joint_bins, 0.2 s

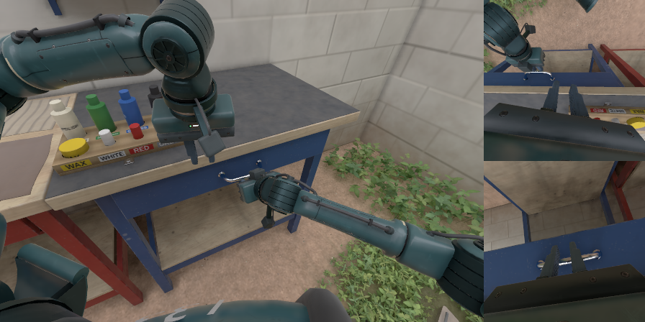R joints 60 9 -87 87 20 -45 52, 519 152 722, 59 58 -57, -70 71 0, 21. L joints 105 50 -81 129 96 -104 107, 365 192 931, 22 12 -97, -48 88 0, 20. Torso joints 242. Base. Head 19 41. Camera 109 27 1178, 71 24 -66, 32 -95 0

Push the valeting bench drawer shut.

125 121 131 115 118 136 130 47 128 128 128 128 128 128 128 47 128 128 128 128 128 128
